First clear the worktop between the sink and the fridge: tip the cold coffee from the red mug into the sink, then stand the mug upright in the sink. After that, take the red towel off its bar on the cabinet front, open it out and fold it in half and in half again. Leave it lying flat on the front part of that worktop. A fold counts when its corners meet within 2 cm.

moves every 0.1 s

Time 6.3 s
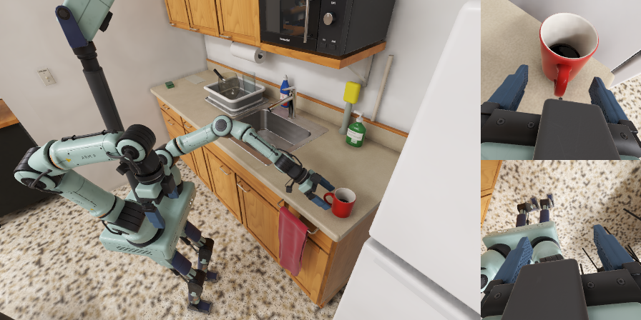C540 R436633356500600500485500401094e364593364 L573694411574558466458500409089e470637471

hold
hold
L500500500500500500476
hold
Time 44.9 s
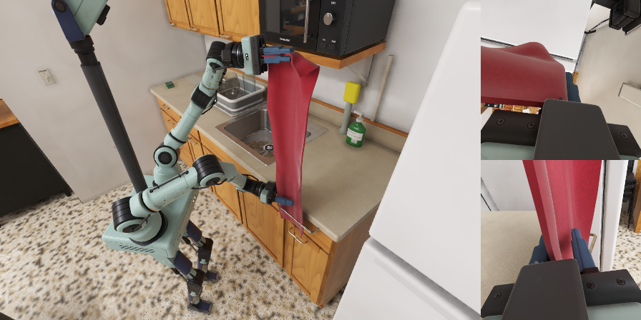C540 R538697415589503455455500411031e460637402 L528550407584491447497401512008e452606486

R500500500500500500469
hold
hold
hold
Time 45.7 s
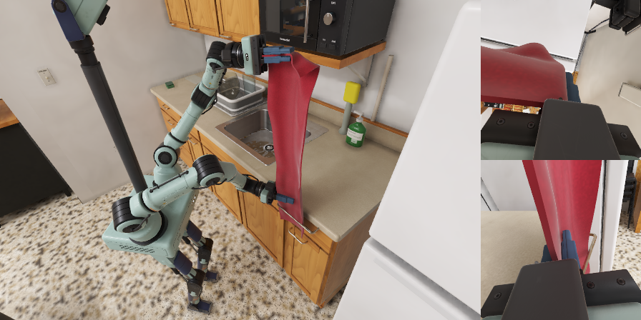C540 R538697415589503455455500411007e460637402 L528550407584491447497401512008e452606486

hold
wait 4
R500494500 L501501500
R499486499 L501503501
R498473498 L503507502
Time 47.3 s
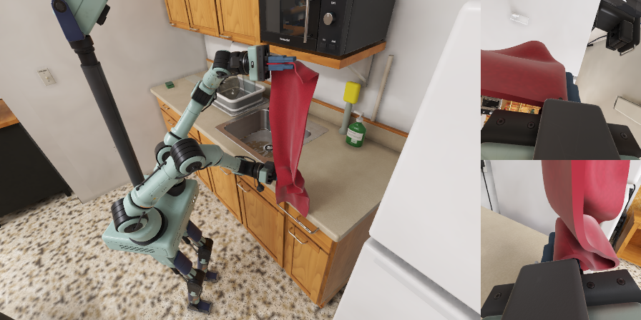C540 R538665414592501461464463414007e448615395 L533560422589494454502401517008e449608498

R506461503466492512500 L508519546495492506500e491508525
R507462503466492512500 L508519546495491506500e491509525
R507464503467492512500 L508520547495491506500
R509469505470492510500 L508521550495492505500
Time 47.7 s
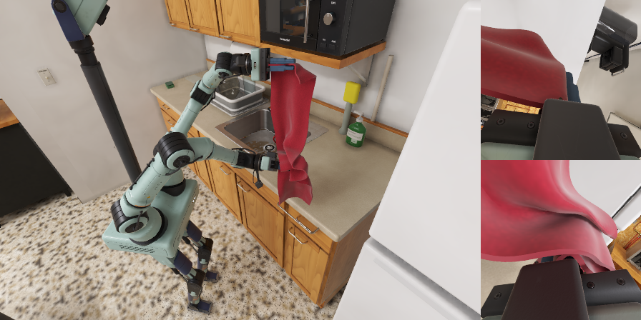C540 R540652415595502469479430432007e442607392 L536567437593497464506403523008e446611507

R513476506473493508500 L508524554495492504500
R518486508477493506500 L509527559495492503500
R521493509481493504500 L509529563495492502500
R523499511484493502500 L509530566494492502500e489529534
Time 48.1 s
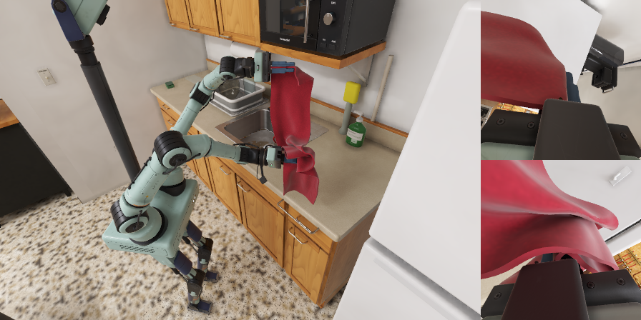C540 R546647417597502476490413451007e440605392 L539576457596499472507404529008e442617518

R524502511485493502500 L509531567494492501500e489532534
R525504511485492501500 L509531567494492501500e488532532
R525503511486492501500 L509531568494492501500e486531529
R525504511486492501500 L509531567494492501500e486531526
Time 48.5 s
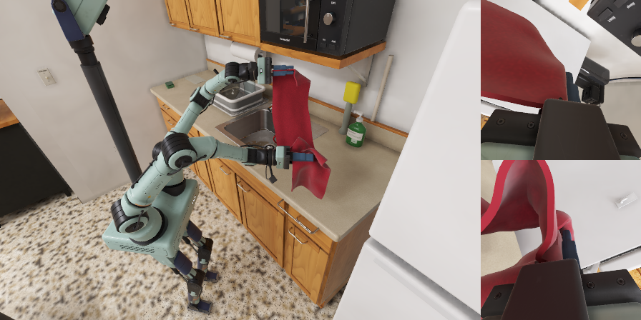C540 R555648421599501484495406466007e443608394 L543586479598499481506407536008e439628529

R525504511486493502500 L508532567493492501500e486531524
R524504512486493502500 L508532568494492501500e486531521
R524503512486493502500 L508531568494492501500e487529519
R525505511486493501500 L509532568494492501500
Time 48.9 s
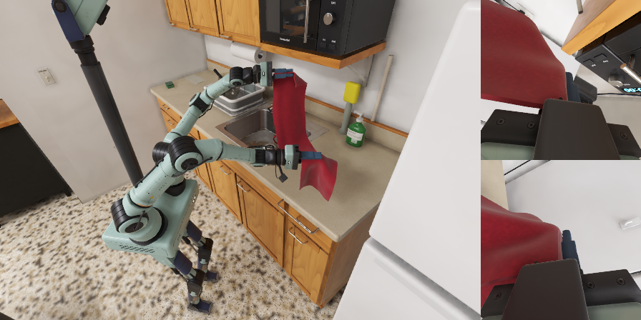C540 R562650424600502491500402479007e447613396 L546595498599499489504409542008e434638536

R524504511486493501500 L508531567494492501500
R523504511487493501500 L508530563494492501500
R520504510488494501500 L507528556495493501500
R516502507491495501500 L505521544496494500500e496518506
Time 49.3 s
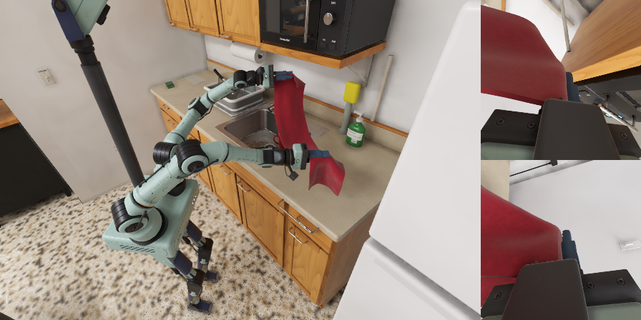C540 R571651428600503499503400495007e450618398 L550606521600500498501412548008e430645541

R511502505493497501500 L503515533497496500500
R508505502496498501500 L503509522
R505509501498499501500 L503505517
R506516499 L505503520
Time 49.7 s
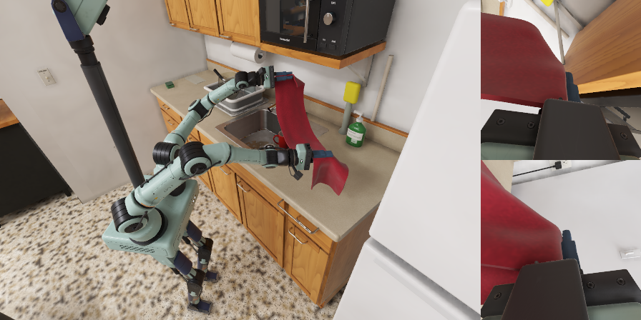C540 R573652429600504501504400500007e452621399 L551609529600500501499413550008e430649542

R507524499500500502500 L506504526
R509530500500500503500 L508505532
R509533501500500504500 L509506536
R506534506499500505500 L508506535
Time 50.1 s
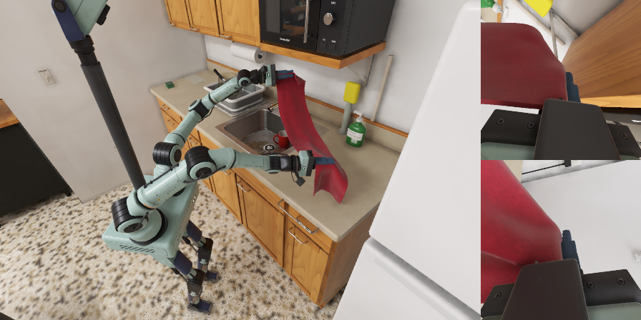C540 R576663429600507501507400500007e455626399 L554611540600500501500413550008e430649542

R501533512499499505500 L508506532e509508498
R495530521499499506500 L507508527
R490528528500499507500 L506508523
R486527533500499508500 L506509520
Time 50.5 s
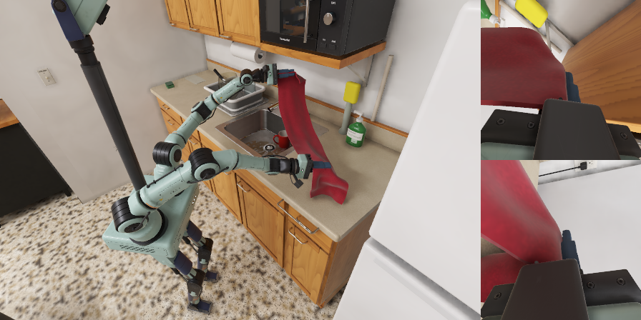C540 R575673435599514502514401500007e457631403 L556614549600500501500413550008e433651541

R484526535499499508500 L505509519
R483525536499499508500 L504509518
R483525537499499508500 L505509517
R484525537500498508500 L505509517
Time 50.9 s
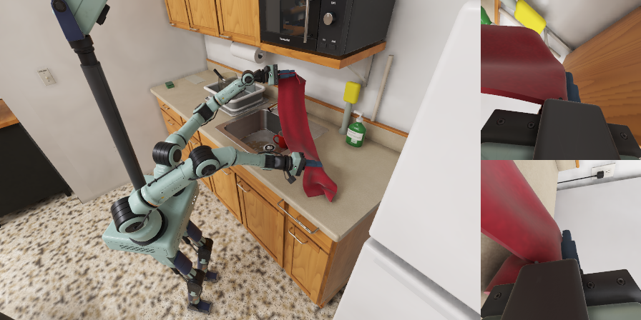C540 R570681448597523503523403501007e456633410 L558617554600500501499413550008e436654540

R484525536500498508500 L505509517
R483525536500498508500 L505509518
R483524535499499508500 L505509517
R484524534499499508500 L504508517
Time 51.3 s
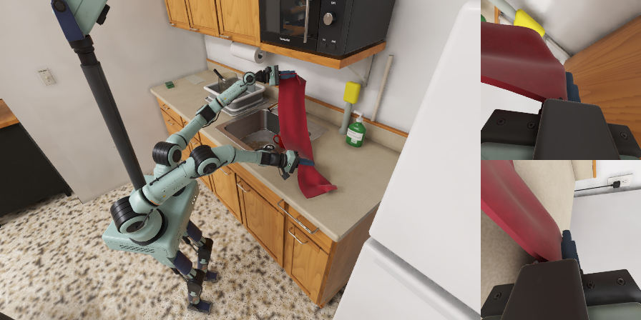C540 R565689460595531505531405502007e455637416 L560620560600500501500413550008e439656539

R486521531499499507500 L504508514
R489517524500499505500 L503506512
R492512517500499504500 L503505508
R495506509
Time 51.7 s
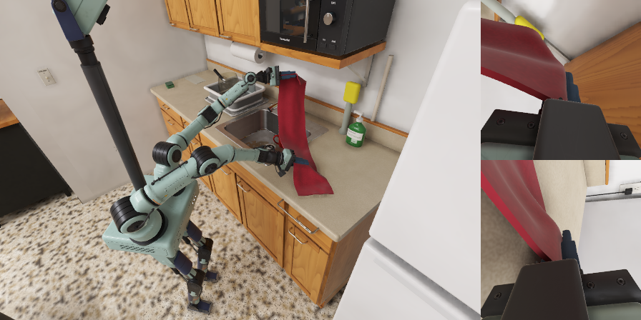C540 R562694467593536506536407502007e454642421 L561621564600500501500413550008e441657538

R498503504
L500500501
hold
hold
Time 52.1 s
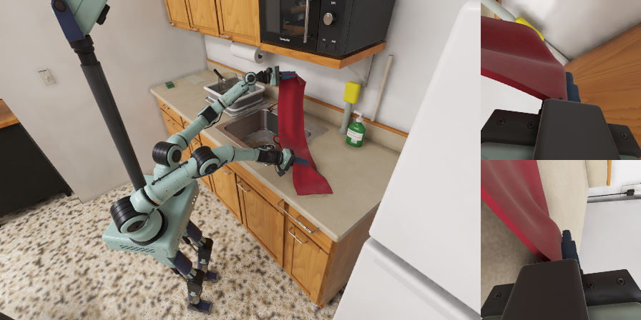C540 R561695468592538506537407503007e454642422 L561622564600500501499413550008e442657537

hold
hold
hold
hold
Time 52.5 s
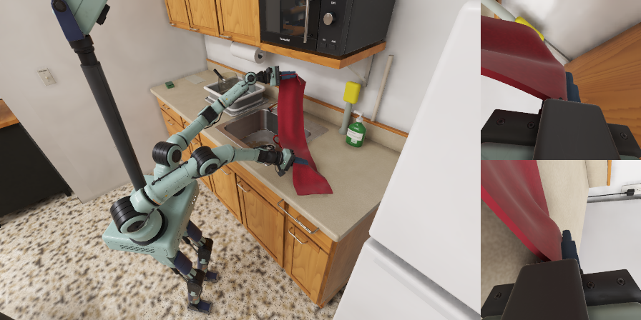C540 R561695468593537506537407502007e454642422 L561622564600500501499413550008e442657537

hold
hold
hold
hold
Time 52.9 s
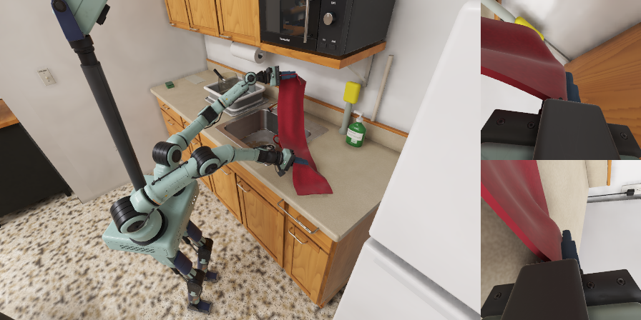C540 R561695468593537506537407502007e454642422 L561622564600500501499413550008e442657537

hold
hold
hold
hold
hold
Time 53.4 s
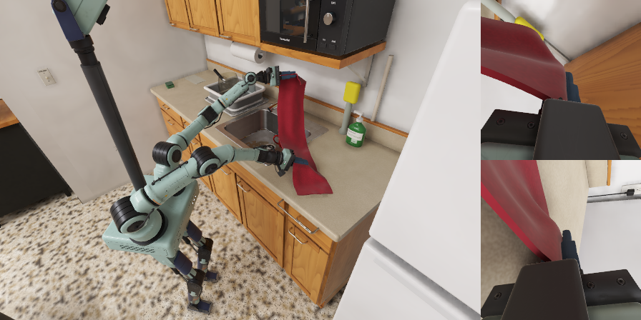C540 R561695468593537506537407502007e454642422 L561622564600500501499413550008e442657537

R500500500500500500511
hold
hold
hold
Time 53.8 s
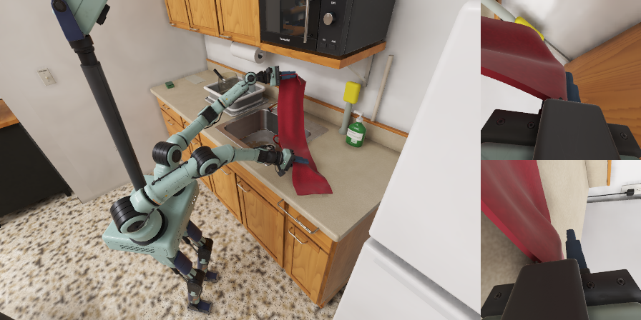C540 R561695468593537506537407502018e454642422 L561622564600500501499413550008e442657537

R500500500500500500510
hold
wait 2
R500500497
R500500492
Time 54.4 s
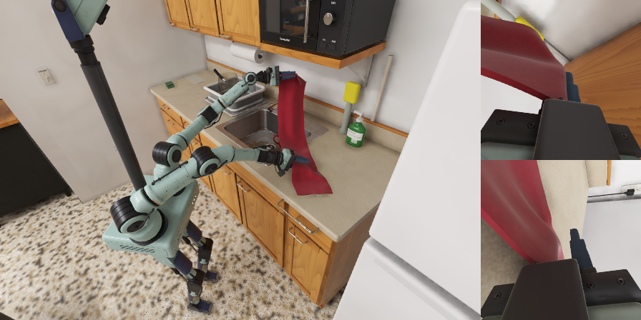C540 R561695468593537506537407502028e454642422 L561622564600500501499413550008e442657537

R501500482
R503501470500501500500
R504502459
R505501449500502500500
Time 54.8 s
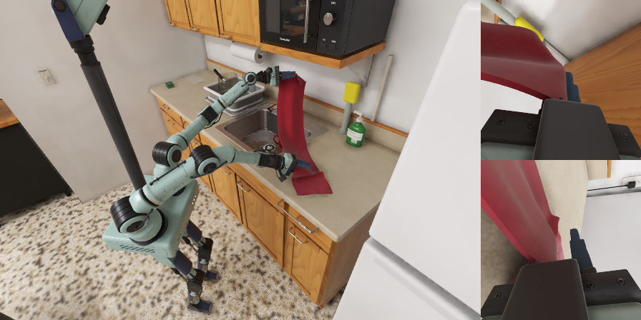C540 R562695458593537505537407502028e454638417 L561622564600500501499413550008e442657537

R504501444
R504501441
R505502440500501500500
R505502440500502500500
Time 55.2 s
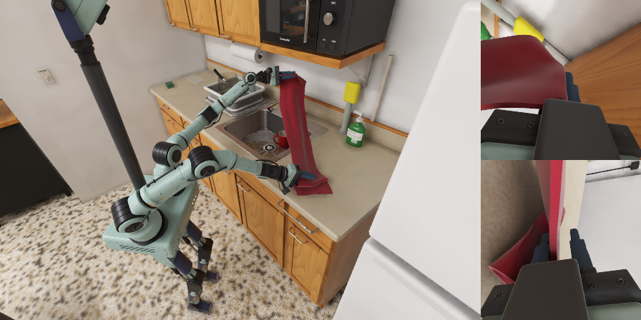C540 R563696438593537504537407502028e456631406 L561622564600500501499413550008e442657537

R505502440
R505501440500502500500
R503500440500501501500
R500497440500501502500
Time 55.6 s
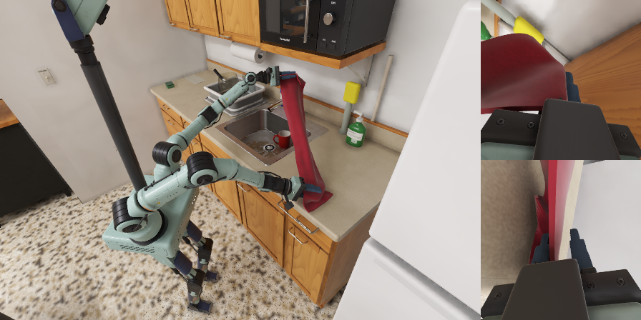C540 R564696419593537502537407501028e457627393 L561622564600500501499413550008e442657537

R494492441500501503505
R486485442500501504500
R476478446499500506519
R465471450499497507500
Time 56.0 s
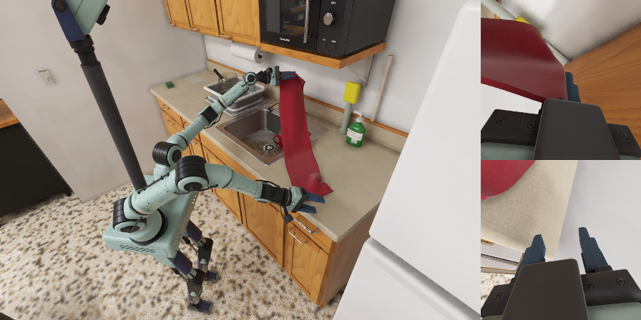C540 R558691400591542502542409501052e453619379 L561622564600500501499413550008e442657537

R454467457499495508519e457457450
R445463463499492508500e448459443
R438461470499490508519e440463442
R435459473499488507500e432465448
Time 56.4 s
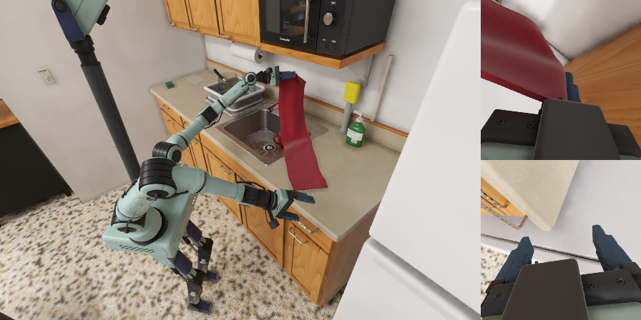C540 R540679388586550509550413505091e437605362 L561622564600500501499413550008e442657537

R435460477499487507503e429469459
R439463479499487506500e429472472
R447468483499489505500e438477484
R459476487499492504500e451483494
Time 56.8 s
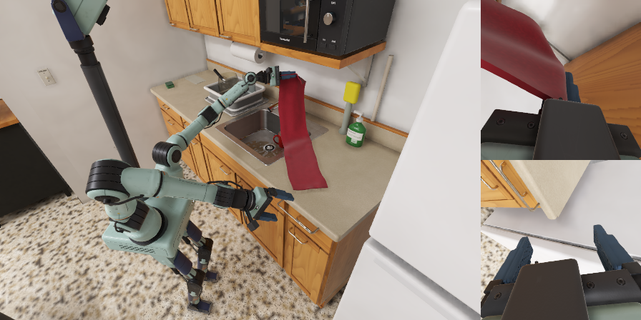C540 R520667381581555519554417513094e414596351 L561622564600500501499413550008e442657537

R473484492499494503500e468489499
Re483495500
R495497499
hold
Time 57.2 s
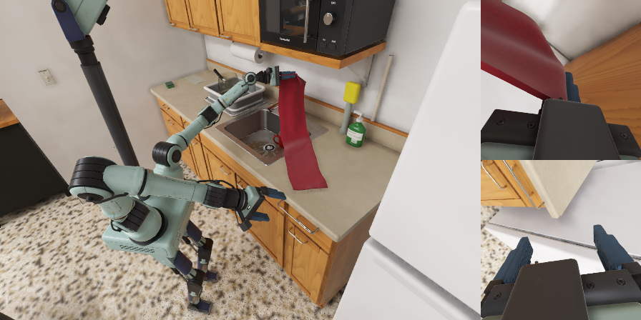C540 R515664380579557522555418516094e405593351 L561622564600500501499413550008e442657537

hold
hold
hold
hold
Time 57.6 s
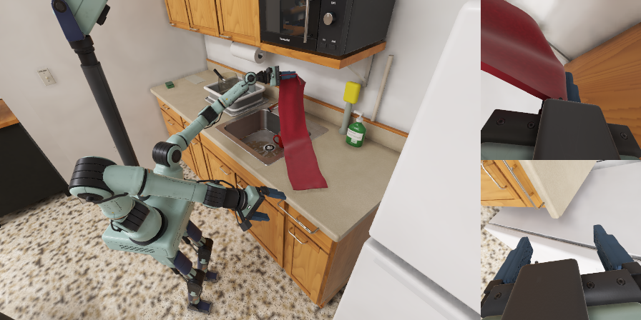C540 R515664380579557522555418516094e405593351 L561622564600500501499413550008e442657537

hold
hold
hold
hold
